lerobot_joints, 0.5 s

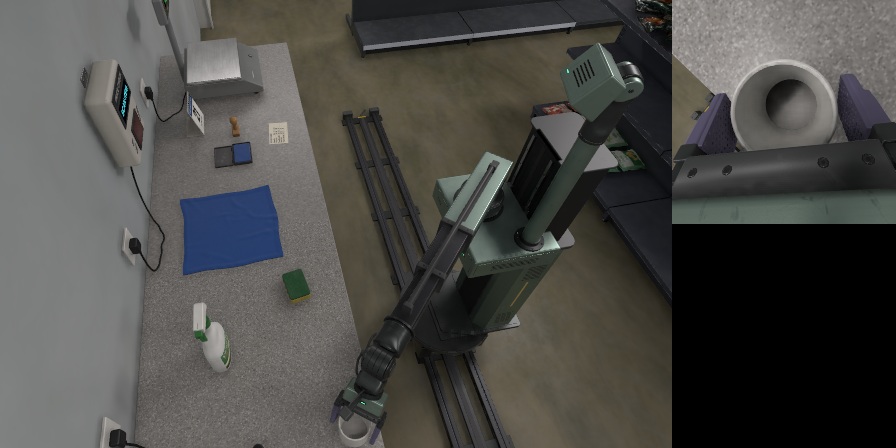R joints -46 140 140 5 -51 -8, 596 578 987, 39 50 -77, 79 -62 0, 94. Torso joints 659. Base. Camera 690 815 2131, -12 -59 -80, -98 20 0
{"j1.pos": -45.8, "j2.pos": 139.8, "j3.pos": 139.9, "j4.pos": 4.9, "j5.pos": -50.9, "j6.pos": -7.8, "grip.pos": 100, "t1.pos": 658.6, "forward.pos": 0.0, "left.pos": 0.0, "turn_left.pos": 0.0}

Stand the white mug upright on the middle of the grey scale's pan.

{"j1.pos": -45.7, "j2.pos": 140.0, "j3.pos": 140.0, "j4.pos": 5.1, "j5.pos": -50.9, "j6.pos": -8.0, "grip.pos": 74, "t1.pos": 665.2, "forward.pos": 0.0, "left.pos": 0.0, "turn_left.pos": 0.0}
